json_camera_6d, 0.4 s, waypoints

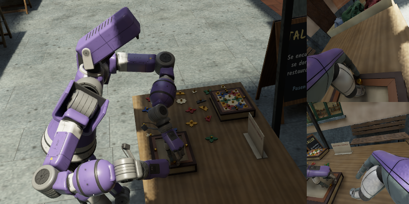R 21 242 1393, 4 24 97, 100 -9 -2, 15, tips 15 26 124, 15 68 125, 6 44 74, -10 40 66. L 92 258 1646, 11 87 48, -59 -33 74, 15, tips 15 -27 125, 15 -71 125, 7 -43 70, -10 -41 65. Base. Camera 1135, -9 -85 -51
{"right": {"position": [0.021, 0.242, 1.393], "rotation": [-0.078, -0.967, 0.241, 0.996, -0.087, -0.024], "gripper": 0.015, "thumb": [0.015, 0.026, 0.124], "index": [0.015, 0.068, 0.125], "middle": [0.006, 0.044, 0.074], "ring": [-0.010, 0.040, 0.066]}, "left": {"position": [0.092, 0.258, 1.646], "rotation": [-0.799, 0.369, -0.475, -0.590, -0.333, 0.735], "gripper": 0.015, "thumb": [0.015, -0.027, 0.125], "index": [0.015, -0.071, 0.125], "middle": [0.007, -0.043, 0.070], "ring": [-0.010, -0.041, 0.065]}, "base": [0.000, 0.000, 0.000]}

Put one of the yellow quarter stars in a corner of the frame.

{"right": {"position": [0.021, 0.242, 1.393], "rotation": [-0.078, -0.967, 0.241, 0.996, -0.087, -0.024], "gripper": 0.015, "thumb": [0.015, 0.026, 0.124], "index": [0.015, 0.068, 0.125], "middle": [0.006, 0.044, 0.074], "ring": [-0.010, 0.040, 0.065]}, "left": {"position": [0.090, 0.240, 1.635], "rotation": [-0.799, 0.369, -0.475, -0.590, -0.333, 0.735], "gripper": 0.014, "thumb": [0.015, -0.027, 0.125], "index": [0.015, -0.067, 0.125], "middle": [0.006, -0.043, 0.073], "ring": [-0.010, -0.041, 0.065]}, "base": [0.000, 0.000, 0.000]}
